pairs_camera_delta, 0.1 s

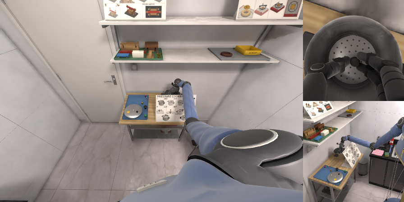R 261 -77 1275, -4 44 90, 97 -20 14, 13, tips 0 -18 176, 15 16 177, -15 18 178. Base. Head -26 44. Camera 953, 0 -71 -70

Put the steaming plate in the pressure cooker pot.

position x=+0 y=+0 z=+0 rotation rx=+0.1 ry=+0.0 rz=+0.0 grip=-13 thumb thumb_x=+0 thumb_y=+12 thumb_z=-5 index index_x=+0 index_y=-9 index_z=-3 middle middle_x=+0 middle_y=-11 middle_z=-4 | base forward=+0 left=+0 turn_left=+0.0 | head pan=+0.1 tilt=+0.0
